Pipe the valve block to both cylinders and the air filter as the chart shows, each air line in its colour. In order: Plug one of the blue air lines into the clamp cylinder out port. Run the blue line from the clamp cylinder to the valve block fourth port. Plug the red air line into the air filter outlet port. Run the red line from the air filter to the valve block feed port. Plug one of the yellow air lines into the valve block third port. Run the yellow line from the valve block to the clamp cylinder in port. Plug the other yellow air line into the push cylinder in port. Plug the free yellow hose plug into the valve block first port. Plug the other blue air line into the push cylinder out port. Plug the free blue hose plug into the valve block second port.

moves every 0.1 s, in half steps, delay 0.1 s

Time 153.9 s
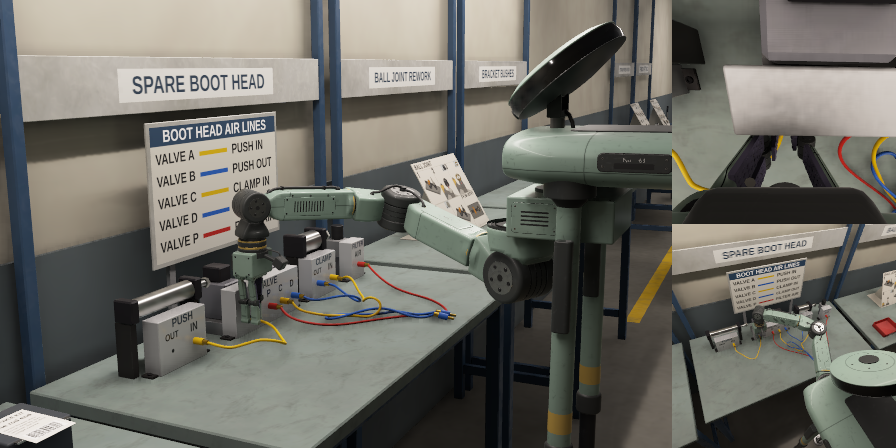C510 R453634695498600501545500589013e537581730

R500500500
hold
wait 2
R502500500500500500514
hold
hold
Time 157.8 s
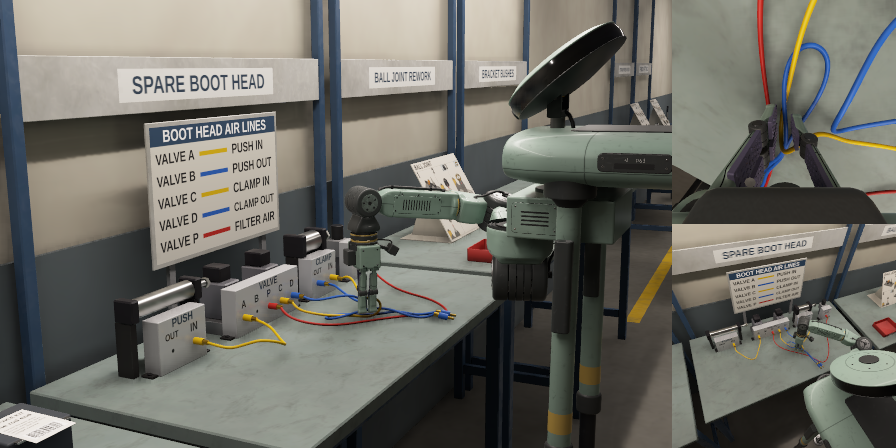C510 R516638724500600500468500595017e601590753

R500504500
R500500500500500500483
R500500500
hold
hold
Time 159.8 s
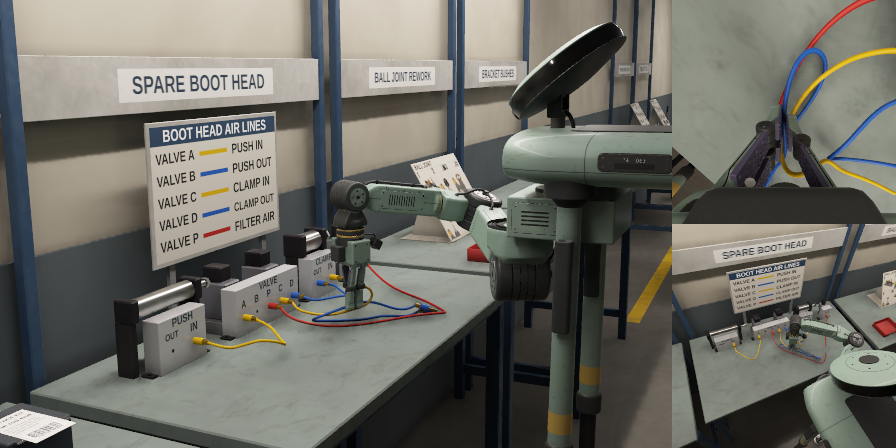C510 R507632712500600500438500579004e586587753

R487494460498476500500e468498496
R485494460498474500500e464498494
R484494462500474500500
R486494464500478500500
R488496468500480500500
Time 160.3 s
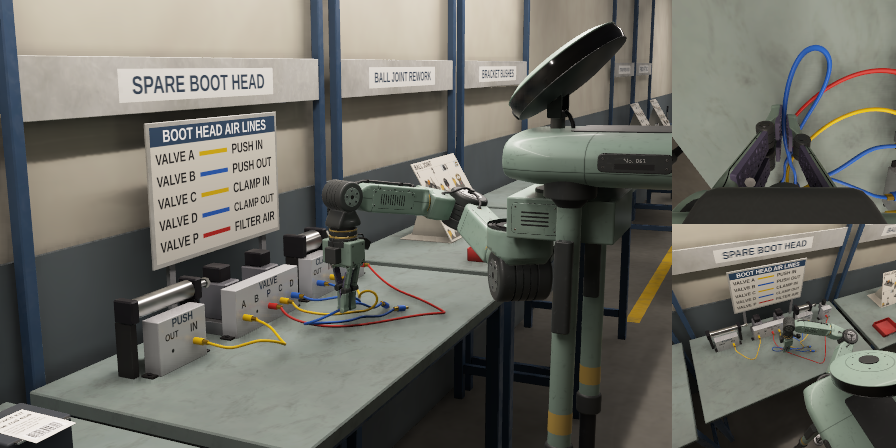C510 R503630700501600500421500561004e576586751

R492498483500488500500
R498500496
hold
hold
hold
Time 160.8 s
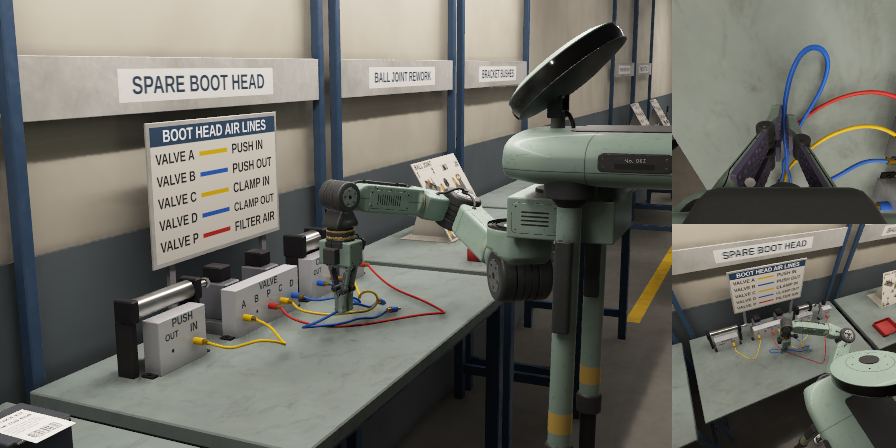C510 R502630699500600500419500558004e574587751

R500500498
R499498494500498500500
R497498492
R497498490500496500500
R497500488
R497500488500498500500
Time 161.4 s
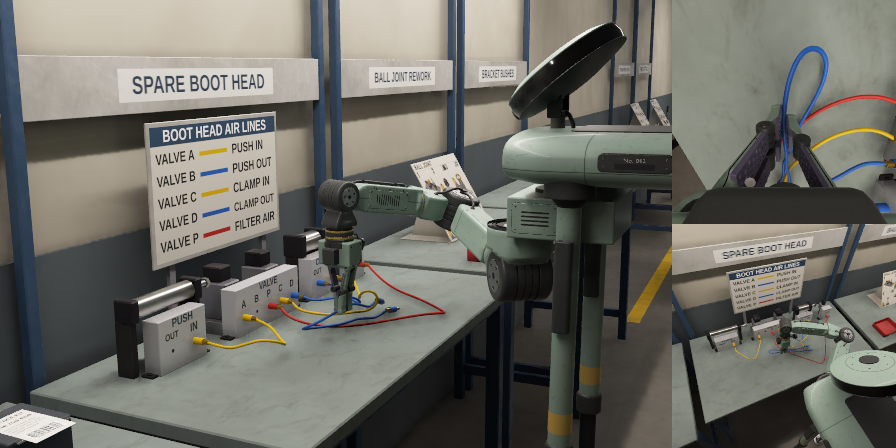C510 R502629697500600500417500556004e572586750

R497500490500498500500
R497498490500498500500
R497498490500498500500
R497498490500496500500
R497500490e494492497
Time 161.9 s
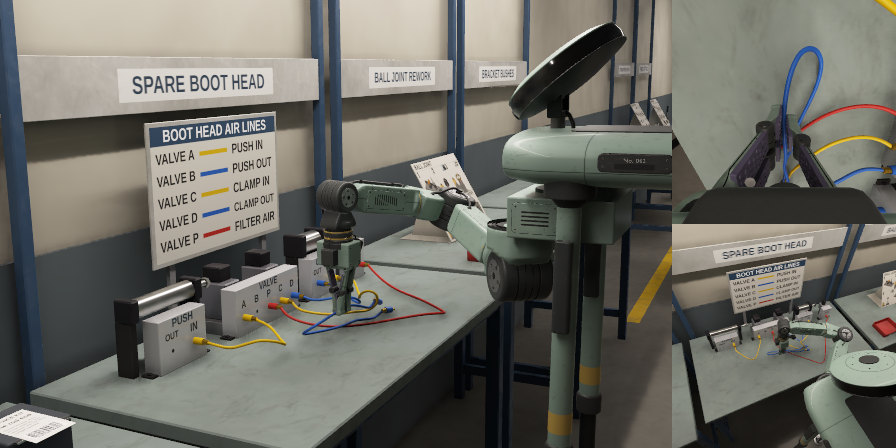C510 R501629694501600500416500555004e570586749

R497500490500498500500
R497500488500498500500
R495500487500498500500
R495498489500496500500
R497498490
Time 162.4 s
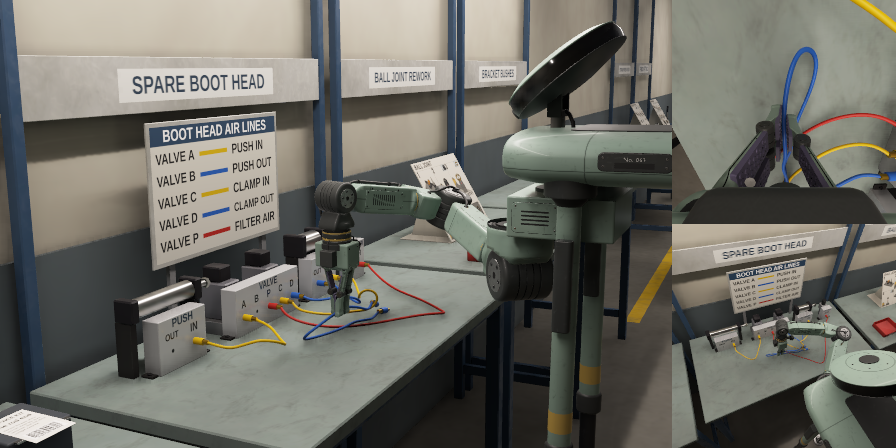C510 R500629691501600500415500552004e567585748

R497498490
R497500488500498500500
R497500488500496500500
R497500490
R497498490500498500500
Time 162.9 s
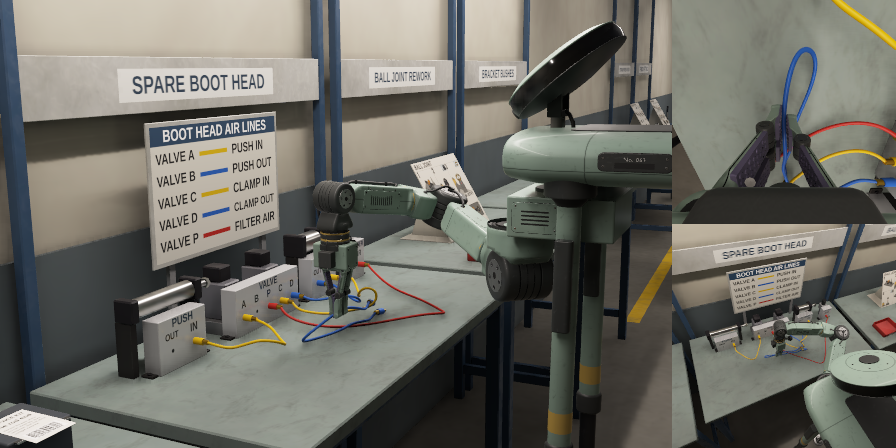C510 R499629688501600500413500550004e565584747

R497498490500498500500
R497498488500496500500
R497500490
R497500490500498500500
R497498490500498500500
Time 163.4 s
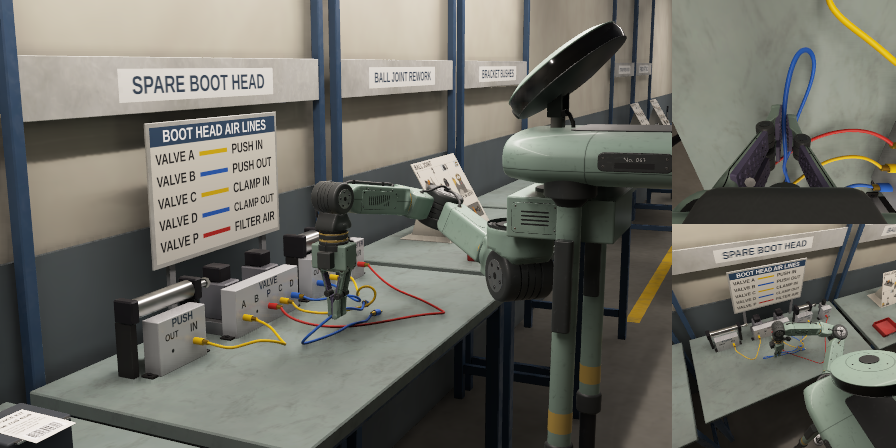C510 R499629685501600501412500548004e562584746

R497498488
R497500488498498500500
R497500490498496500500
hold
hold
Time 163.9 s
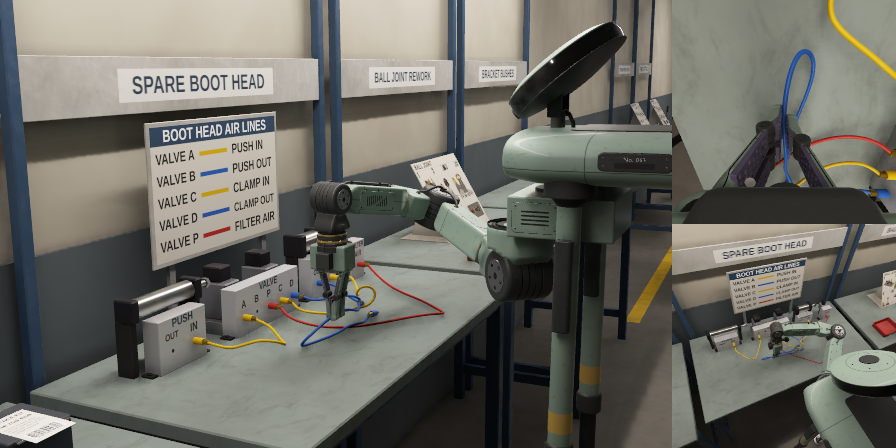C510 R498629682501600500411501546004e560584745

hold
hold
R497500471500494500500e481488488
R495502439502486500500
R495502421502482500500
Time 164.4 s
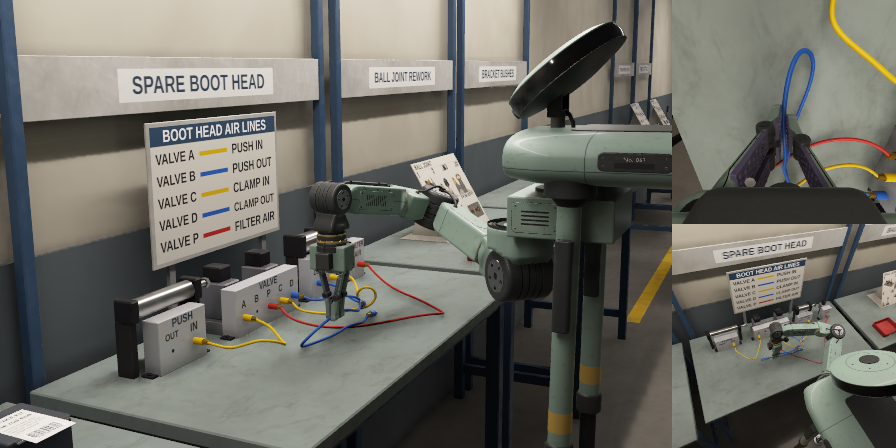C510 R498629678501600500410501543004e555582743

R494502415500480502500
R494502415498478502500e439494458
R494502415498478500500e441488455
R495504411500478500500
R494510413500480500500
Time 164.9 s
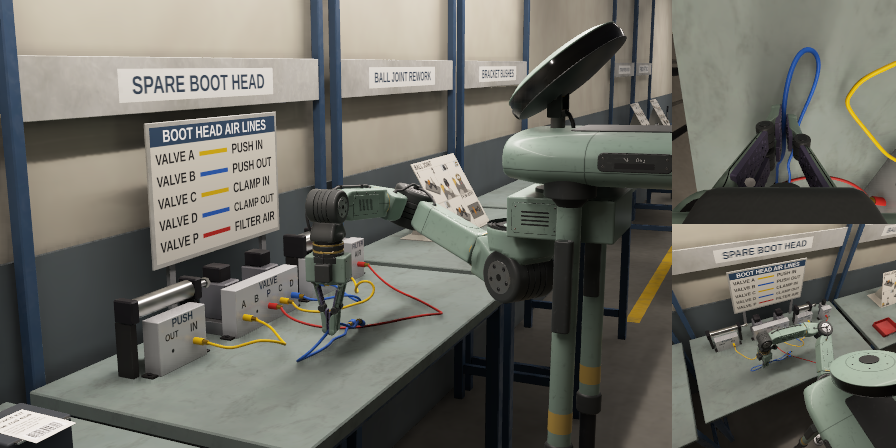C510 R496629655500600500403500524004e538580731

R494520413498480500500
R496526417498480502500e446506443
R495534423500480502500e452506446
R494538431500482502500e456512448
R497534445498486500500e467516460
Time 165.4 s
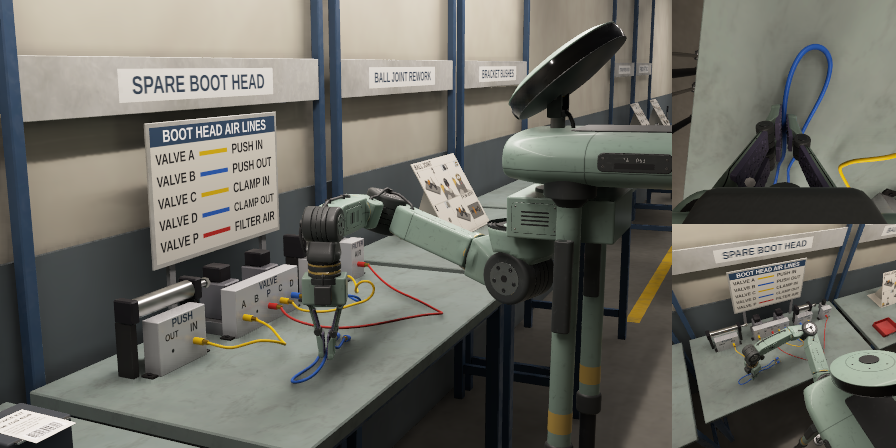C510 R494636632500600501400500505004e523582715

R498524464498492500519
R500512482
hold
R500500500
hold
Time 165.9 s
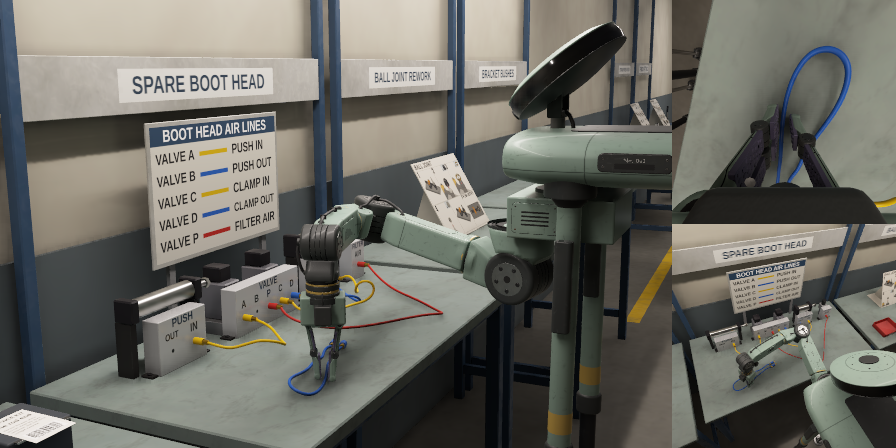C510 R494641625500600500400500500022e520584712

hold
R500500500500498500500
hold
hold
hold
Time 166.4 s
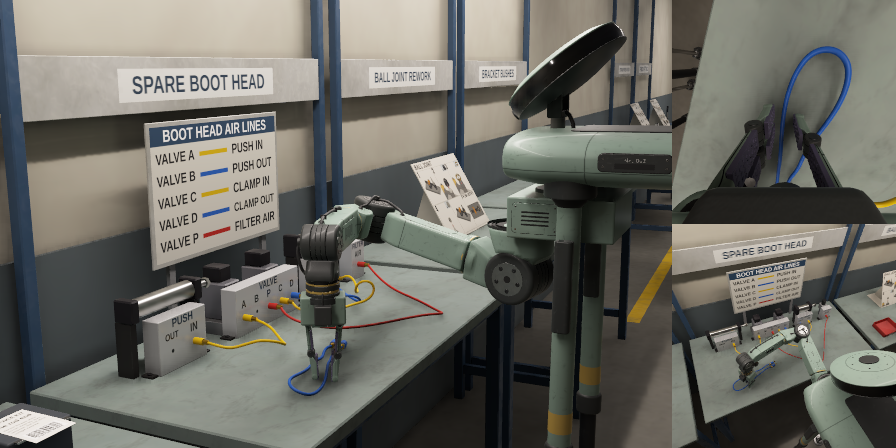C510 R494641625500600500400500499024e520584712

R500468500500500500503
R500436500500502500507
R500414502500504500500e511456493
R500410504500510500504e515450494
R500430514500528500500e520456502
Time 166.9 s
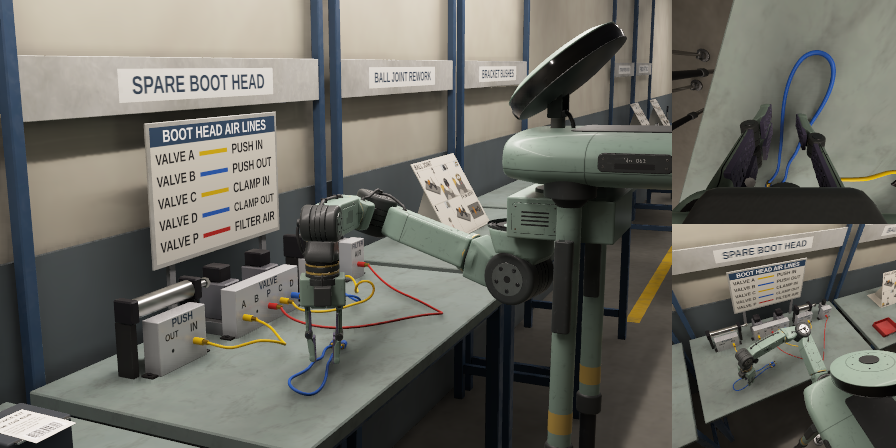C510 R494626625500600500400500502031e522576711

R503464523500548500500e523468513
R502490532500566500500e528474521
R501498538500580500500e531480528
R503502543500586498500e522502531
R503504543500588498503e524502531
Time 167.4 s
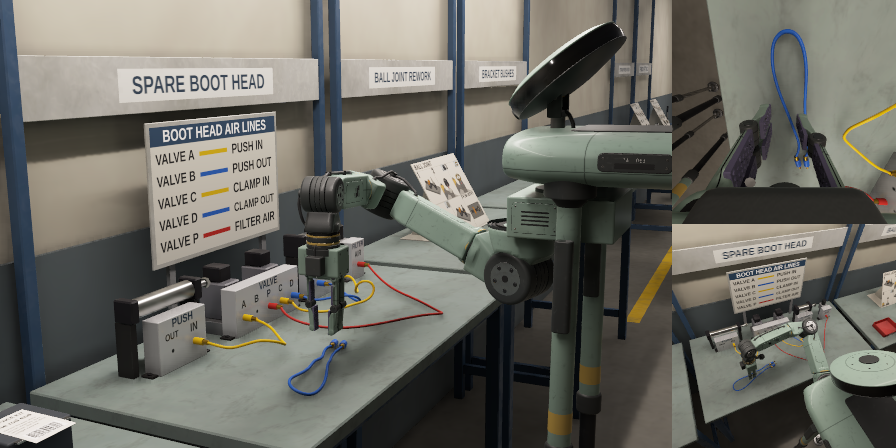C510 R494619633499600500416500555032e529571717

R501506544500592500500e522510533
R503504543500590500500e524508531
R503504543500590500500e531494528
R503504543500590500500e527504529
R503504543500588500500e527504527
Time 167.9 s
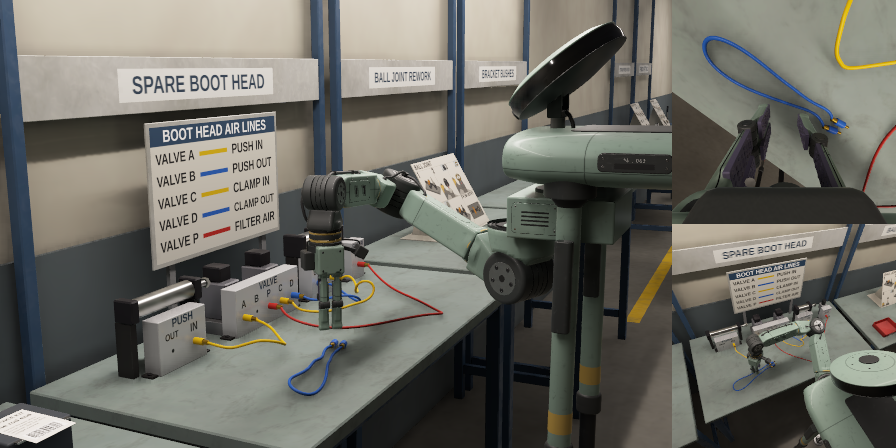C510 R495620646500600500496500600035e537572726

R501506542500590500500e533494526
R503504543500592498503e527506525
R503504543500592498500e529502524
R503506545500590500500e534496522
R503506545502590500500e529506524
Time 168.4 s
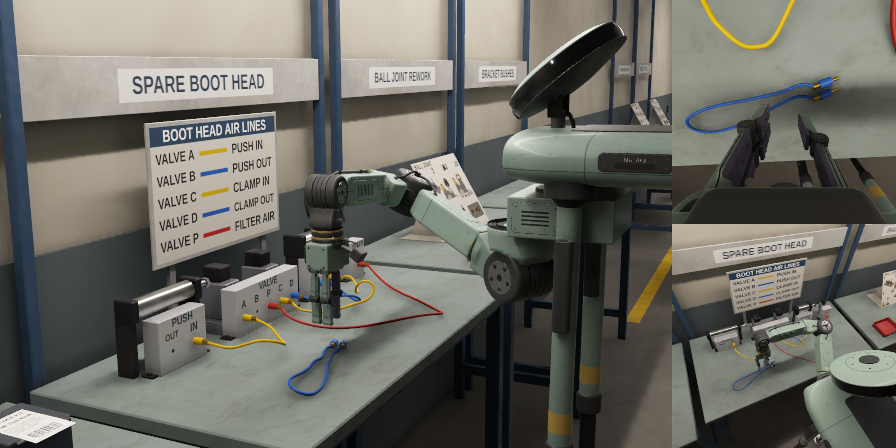C510 R496622657500600500567500574038e546572733

R503506541500590500500
R501510542500590500500
R501514538500582500500e526510521
R502520532500572500500e518520520
R501530526500556500500
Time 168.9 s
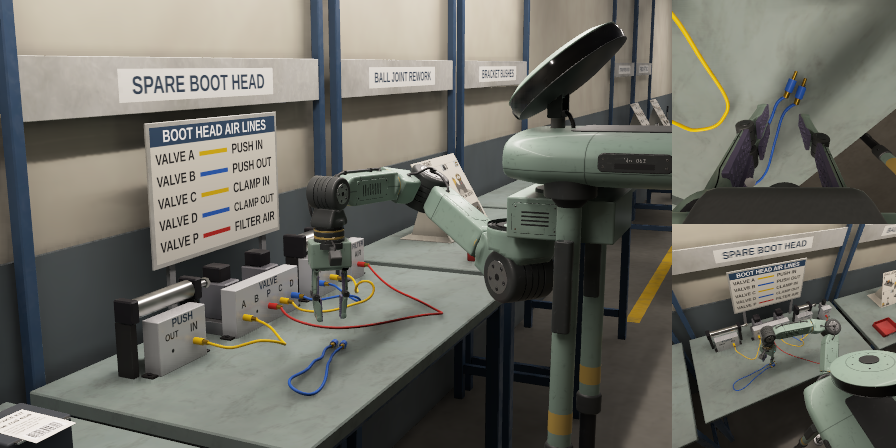C510 R497625668500600500600500502038e553573739

R502532518500536500500
R501522510500520500500
hold
hold
hold
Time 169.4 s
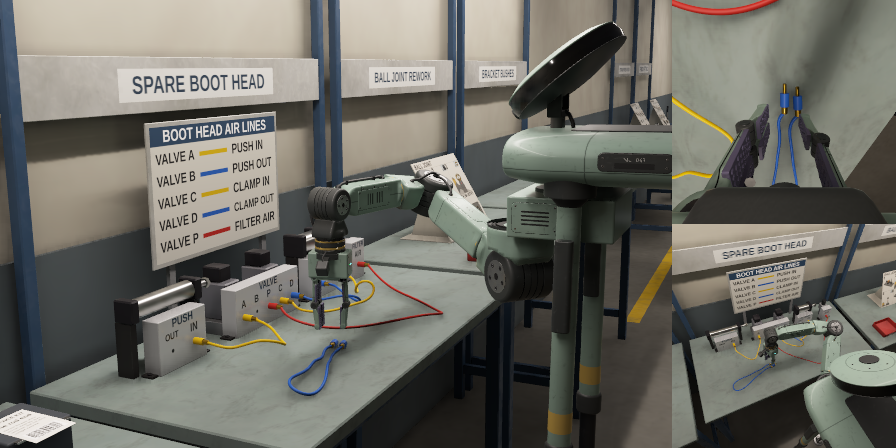C510 R497630671500600500598500479038e555574740

R490516487500514500491
R479534473500526500484
R477544473500528500500
R482544480500522500500
R491536489500514500500
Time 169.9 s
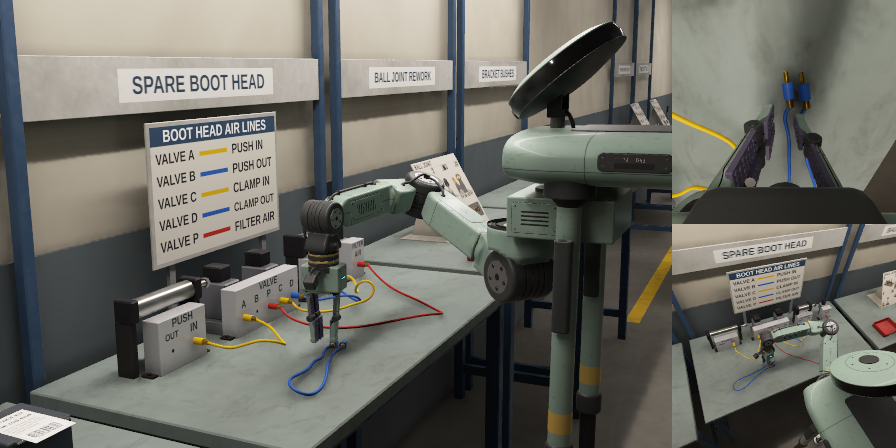C510 R492639666500600500592500460022e549575737

R497526496500504500510
R502514498
R504504498500500502521
R506500499
R506502499e504490498
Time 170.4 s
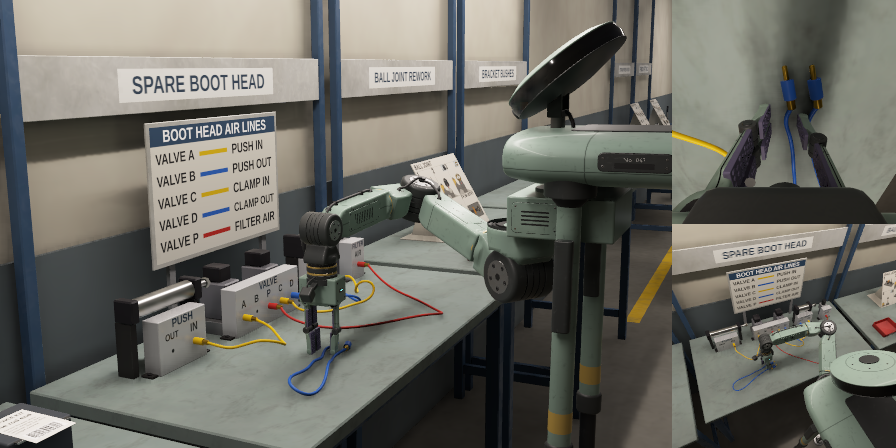C510 R493642665500600500591500459042e548577737

R507502505500504500500e512482499
R509502511500506500495e518478500
R510502519e521486507
R509500523500498500491
R508500521500488500500
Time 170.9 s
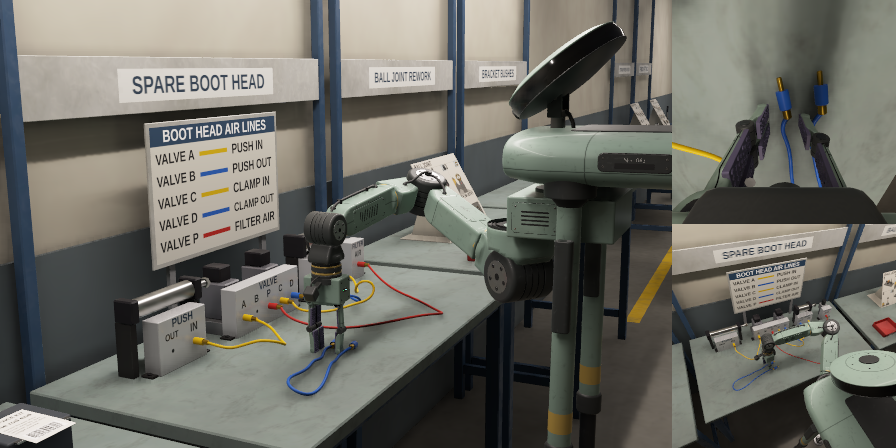C510 R495642669500600500590500457035e553573738

R508500517500484500500
R505500511500488500500
hold
R500500500
hold
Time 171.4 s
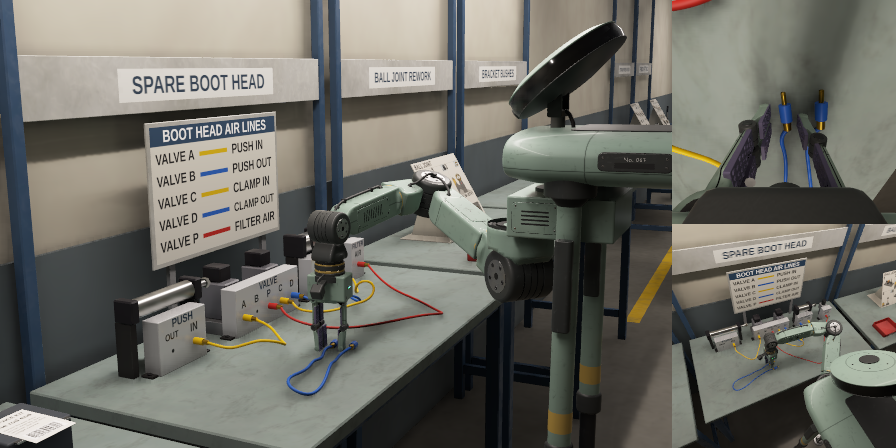C510 R496642671500600500594500465033e555574740

R500500500500500500467
hold
hold
hold
hold
hold
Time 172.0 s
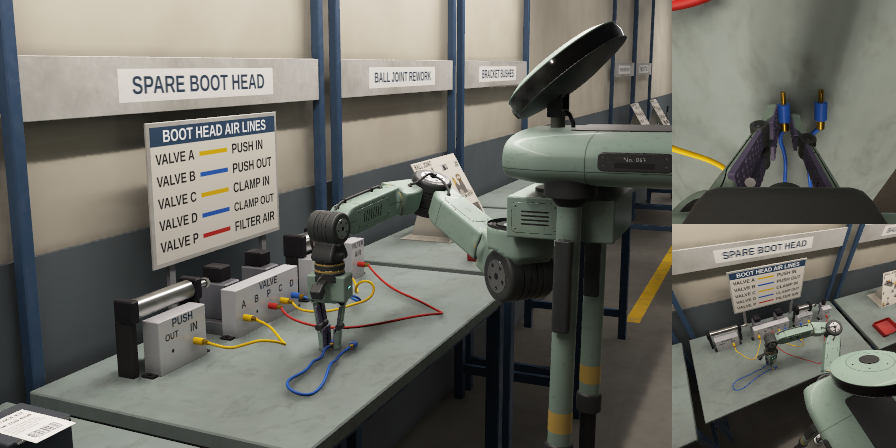C510 R496642671500600500594500465014e555574740

hold
hold
hold
hold
R500468500
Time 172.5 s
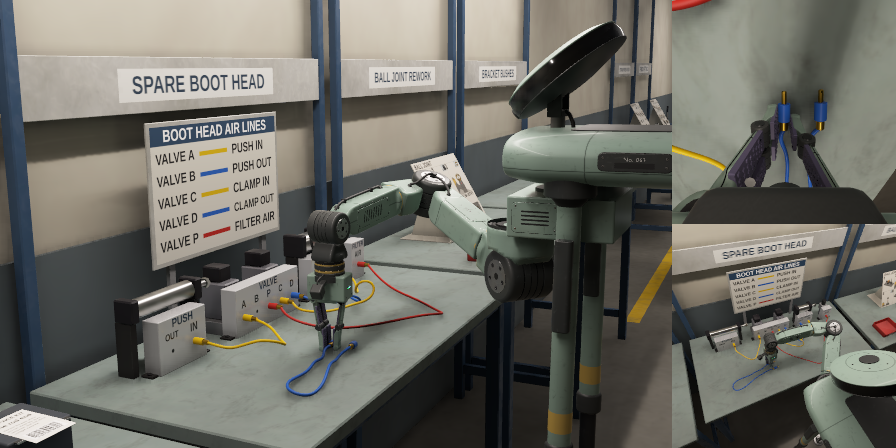C510 R496642671500600500594500465013e555574740

R498436498
R489422491502492498500
R474426483502480498500e477470473
R446452465502460498500
R420484446502442498500
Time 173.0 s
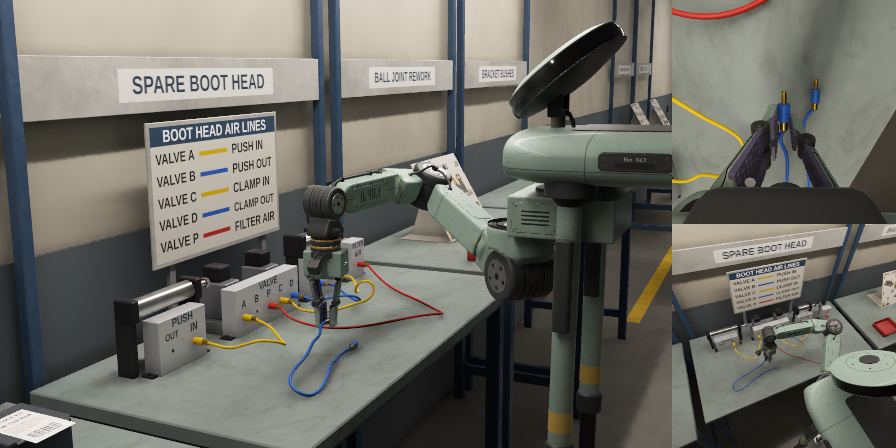C510 R490625668500600501598500480013e550569734

R399504433504430500500
R392506431504426502500e401526422
R388506428504422502500e406524410
R388506428503422504500e417524405
R388506428503422504500e427522401
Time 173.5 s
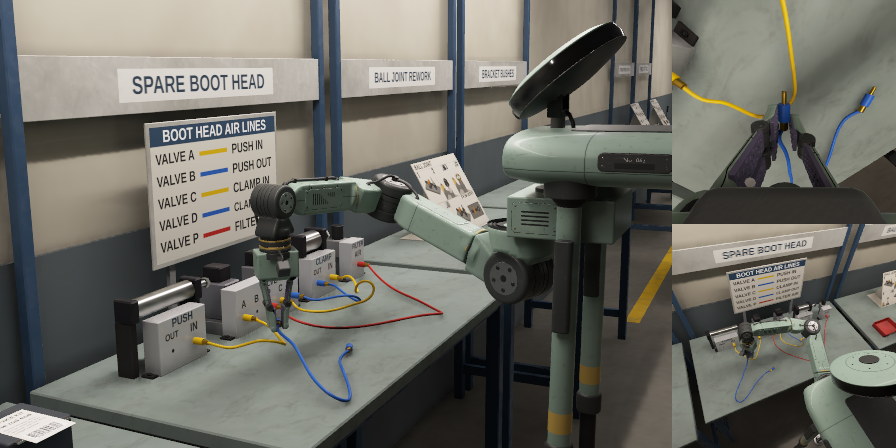C510 R464625651500600504591498541013e523576712

R390506430501422506500
R392516441501430506500
R400528458501444506500
R418538482502464504500
R437542501502480504500
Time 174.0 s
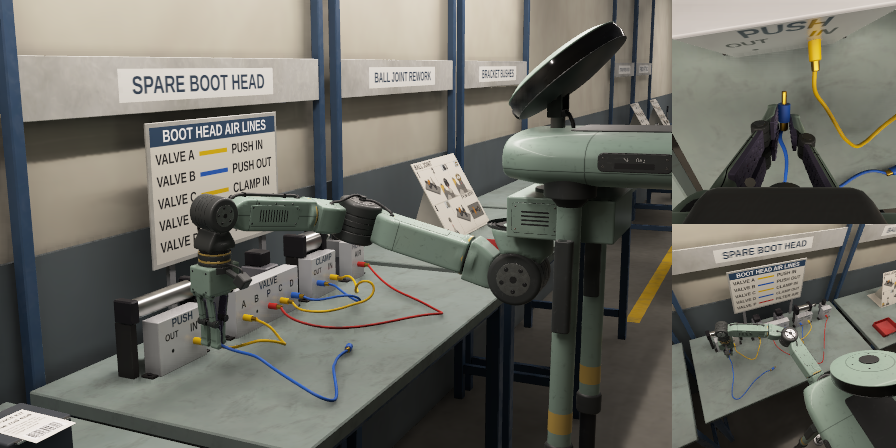C510 R436629636496600503551500586013e509584687

R465528506502492504500
R487512505
hold
hold
R493500505500498500500
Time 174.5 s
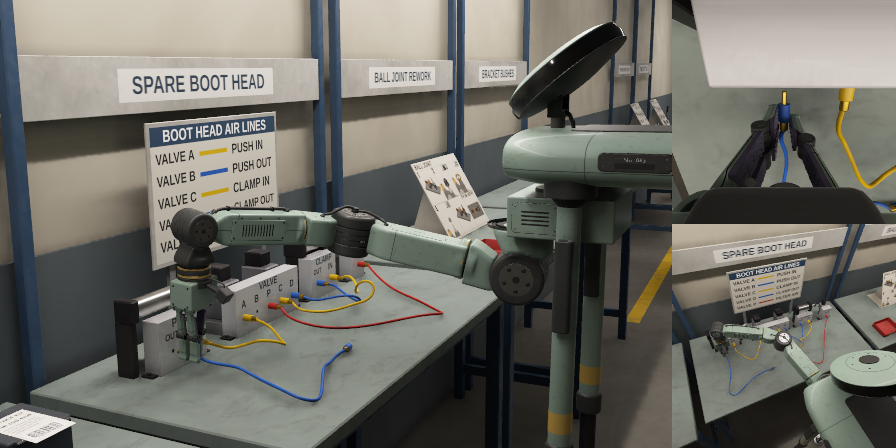C510 R430634637494600504547500588013e508586685

R487500508
R485500508500498500500
R487500507
R487500508e499494490
R485500508
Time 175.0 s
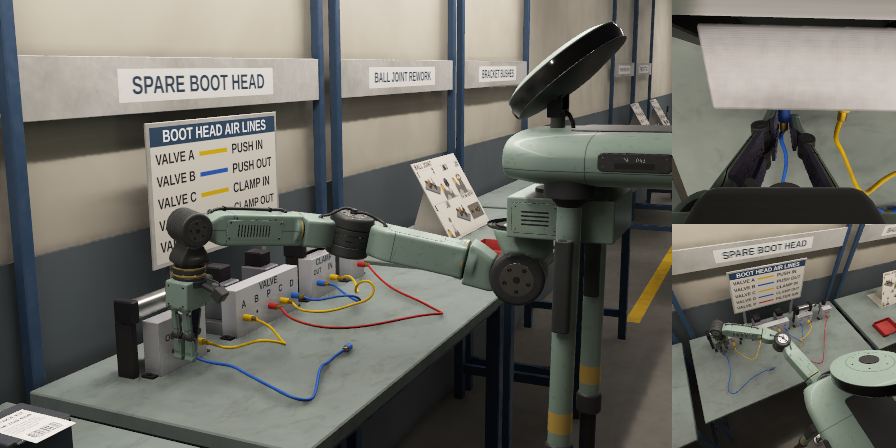C510 R427634639494600503545500589013e507586682

R480500512
R480502512
R480502512
R476502513
R478502513
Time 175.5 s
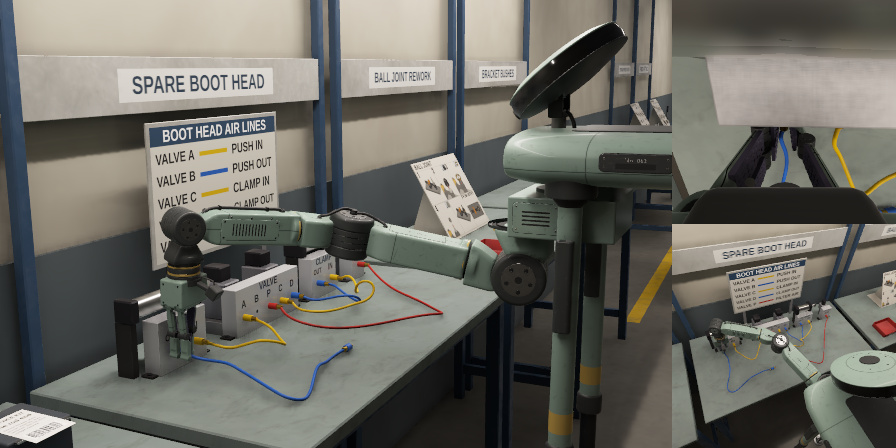C510 R424634640495600503545499589013e506587678

hold
hold
R494500503
R502500498
R504500498
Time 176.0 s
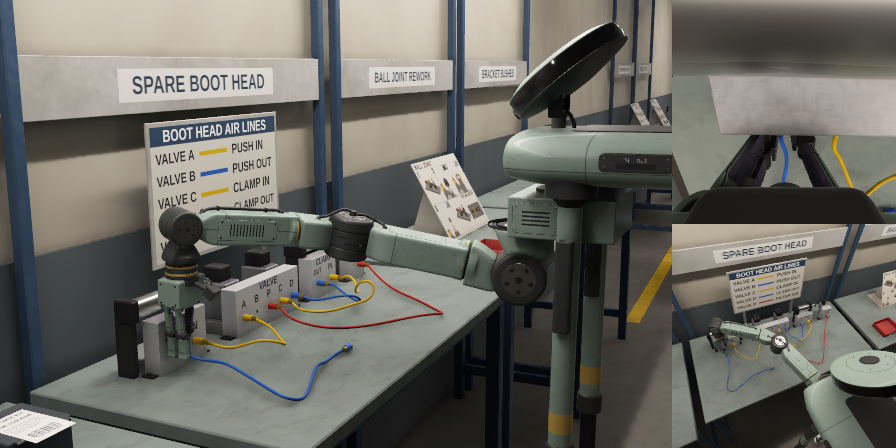C510 R424634640494600503545500589013e507587679

hold
hold
hold
R500500500
R500500500500500500500
hold
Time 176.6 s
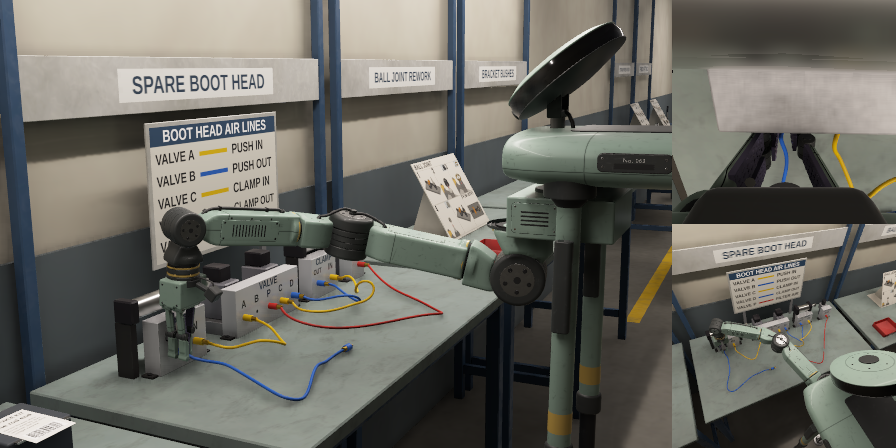C510 R424634640493600504545500589013e507587680

hold
R502500500500500500514
hold
hold
R500500500
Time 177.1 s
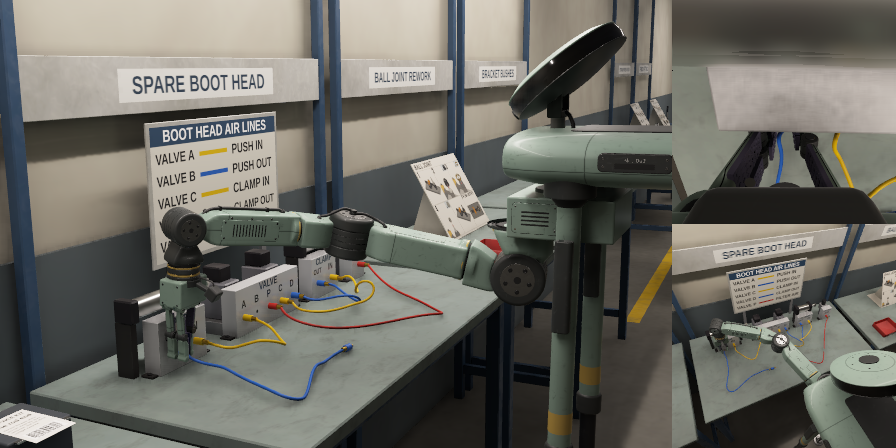C510 R424634640493600504545500589025e507587680

hold
hold
R500472498
R504444498500502498505
R516424502500506498500
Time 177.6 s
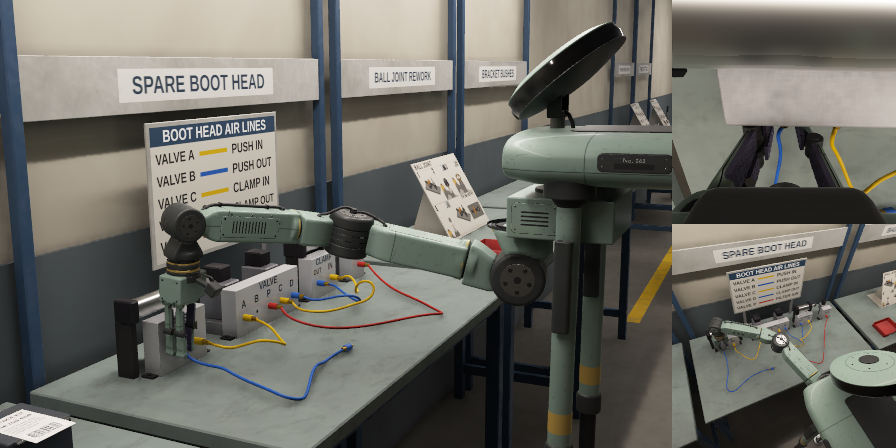C510 R424628640494600504546500589027e507584678

R529424510498514500506
R560454523498530500500e524466571
R591486533498544498500e537474609
R610502539498552496500e546478616
R614504538497554496503
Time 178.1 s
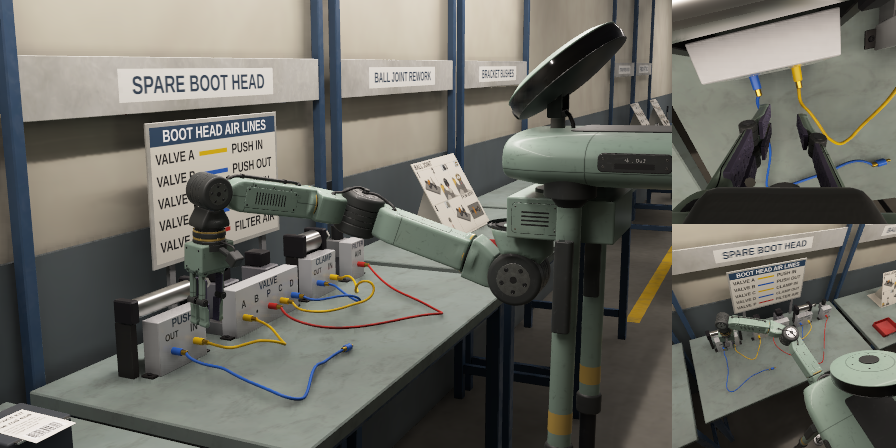C510 R443618646495600504570501571033e515576698

R618504540497556496500
R616504540497556496500
R616504540497556496500e567482581
R616504540497558496500e576478576
R616504540497556496500e580480570
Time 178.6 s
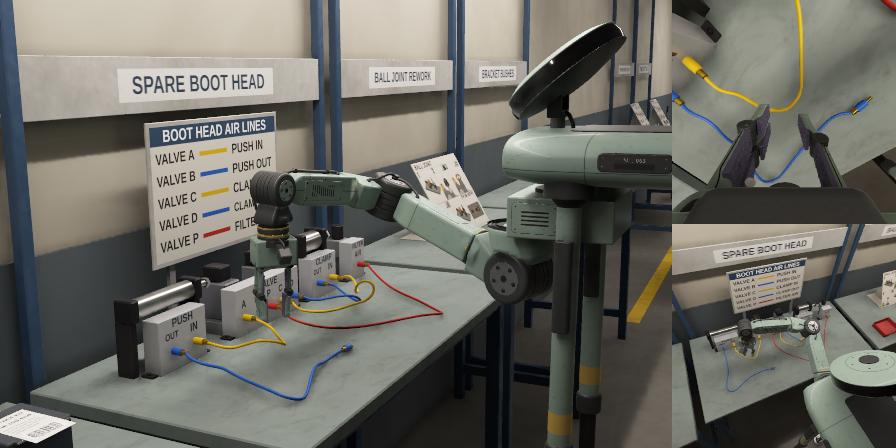C510 R478619658498600503598501521036e534571723

R616506540497556496504e587482567
R607516535497552496500e584488558
R593530531496546498500
R562546522496530498500
R533554510498516498500
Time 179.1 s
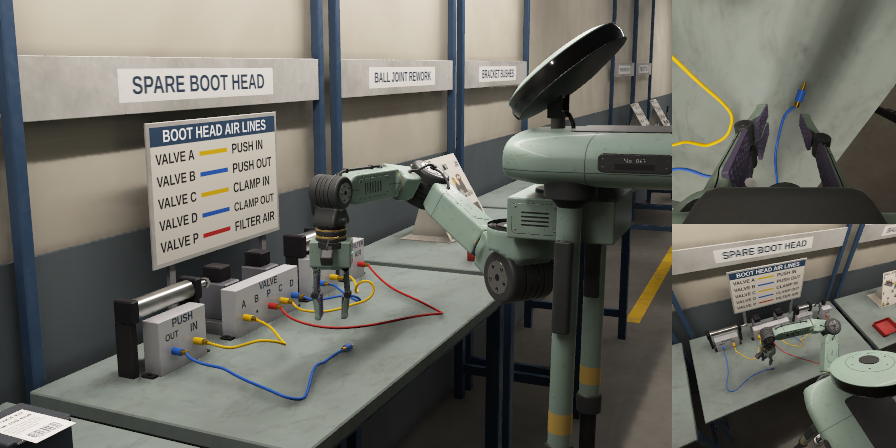C510 R500625665499600500599501484040e554570737

R512536503
R504512500498502498500
R502500500
hold
R500500500500496500500
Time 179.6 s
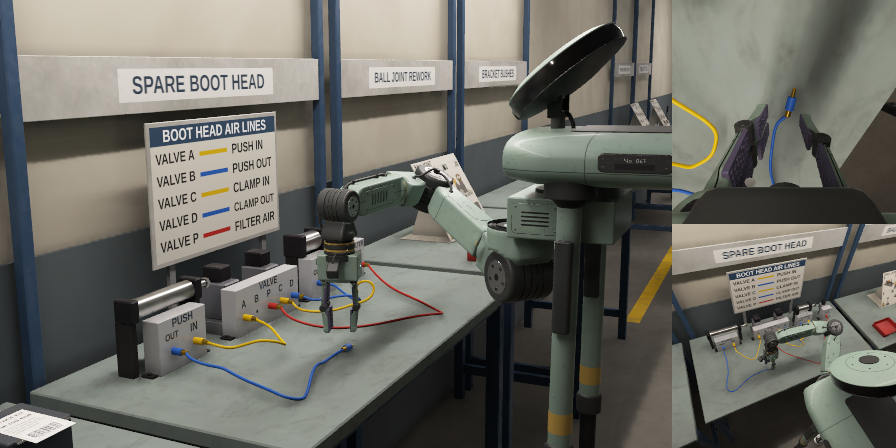C510 R502630666500600500598500481040e555571739

R500500500500480500500
R500502500500464500500
R500502500500452500500
R500502498500446500500e490518503
R500502498502444500500
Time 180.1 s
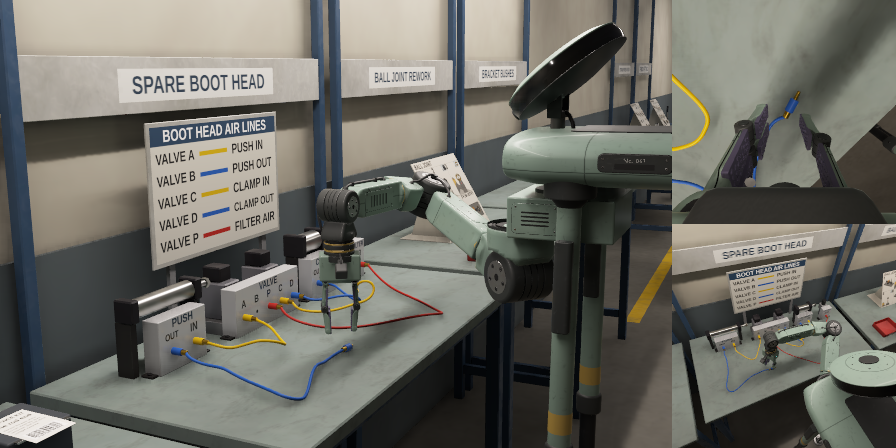C510 R502630666500600500599500515040e553576740

R500504500500446500497
R500504500500446500500
R500502500500444500500
R500502500500444500500
R500502500500446500500
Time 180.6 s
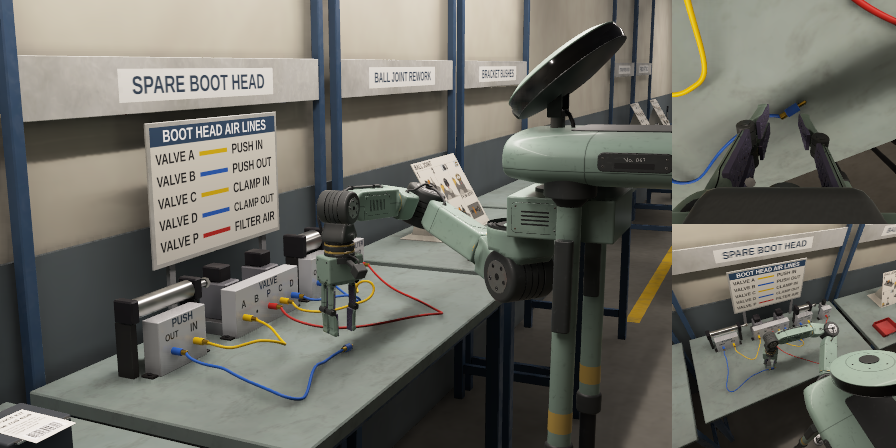C510 R502631665500600500578500563037e550583741

R500502500500446500500e492516499
R500502498500446500500
R500502498500446500500e496508500
R500502500500446500500e504488498
R500502500500444500500e504488498
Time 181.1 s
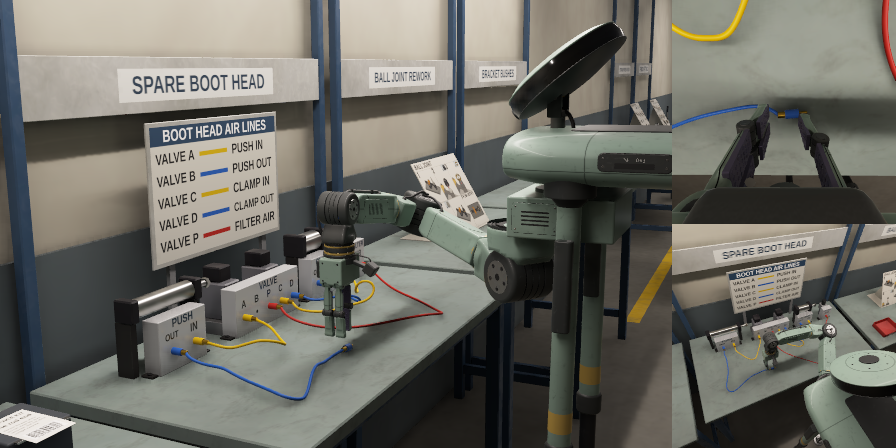C510 R502631665500600500537500593037e549585741

R500502500500444500500
R500502500500446500500
R500502500500446500497e496508500
R500502500500446500497e500498500
R502502500500444500500e506488501
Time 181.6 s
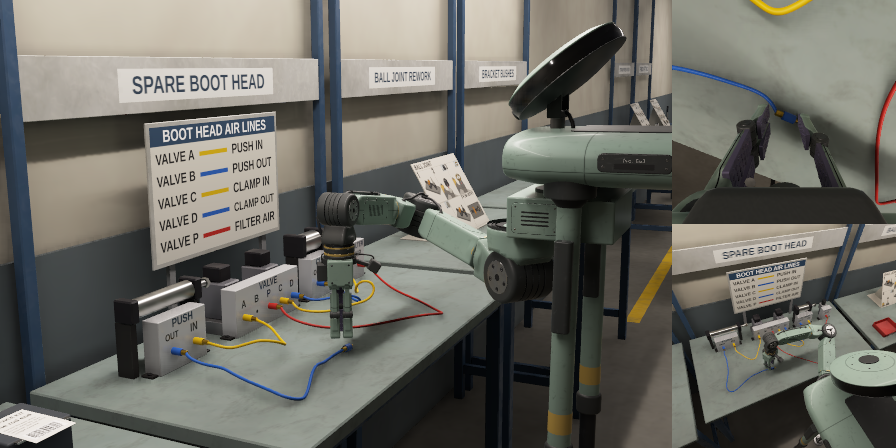C510 R502632665500600500486500599034e549587741

R502504500500446500500e506484499
R500502500500446500500
R500502498500446500500e494512499
R500502498500444500500
R500502500500446500500e504490500
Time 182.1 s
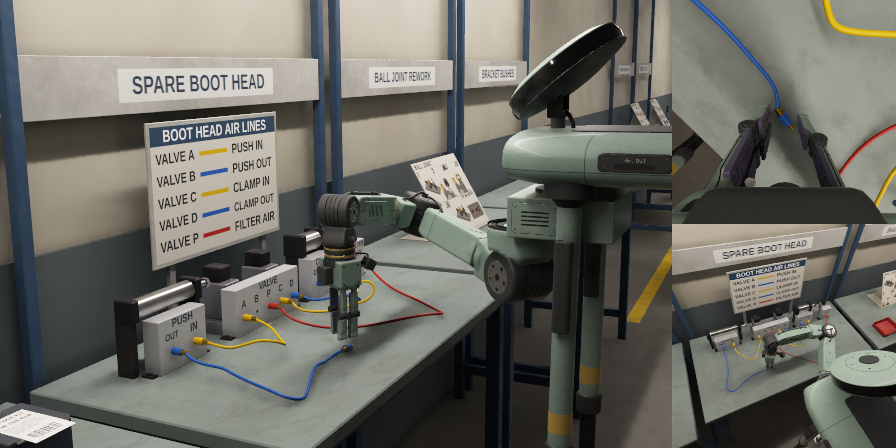C510 R502633665500600500438500579034e548588741

R500502500500446500500e508482501
R500502500500446500500
R500502500500446500500
R500502500500444500500e494518501
R500502500500446500500e500500500
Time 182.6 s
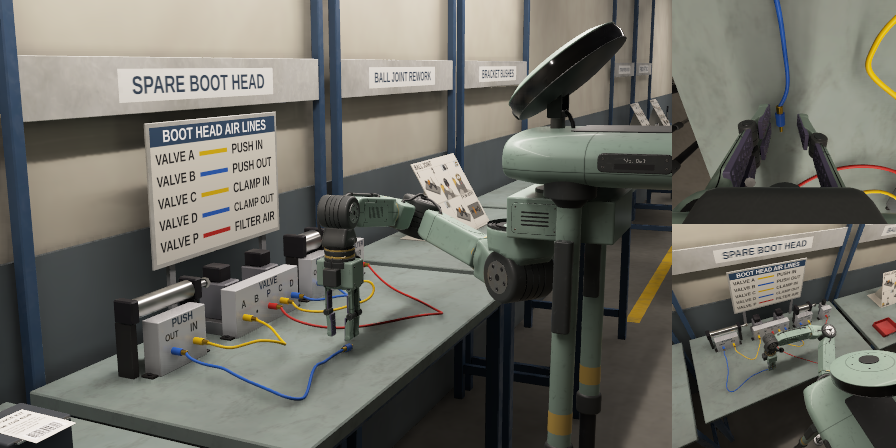C510 R502633665500600500407500537034e548589741

R500502498500446500500e500498500
R500504500500444500500e504492500
R500504500500444500500e508482501
R500502500500446500497
R500500500500446500500
